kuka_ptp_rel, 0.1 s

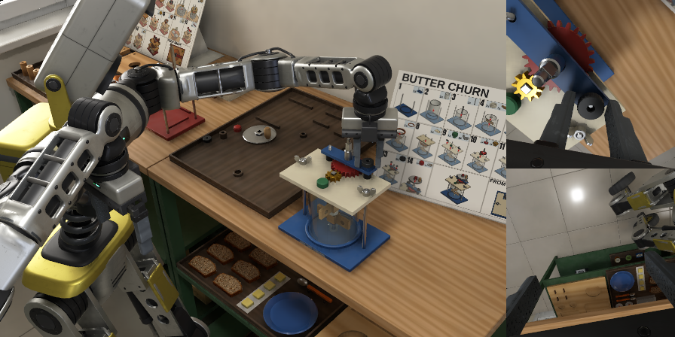R joints 117 57 -70 130 -49 110 -162, 250 -198 331, 0 0 -100, -91 41 0, 110. L joints 88 35 -70 65 80 -107 -51, 559 264 211, 0 0 -100, 98 19 0, 33. Torso joints 438. Base. Camera 756 -806 970, -33 75 -58, 93 35 -7

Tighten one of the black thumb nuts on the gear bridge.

L: PTP_REL {A1 -0.50, A2 -0.14, A3 0.88, A4 -0.05, A5 -0.67, A6 -0.33, A7 10.92}
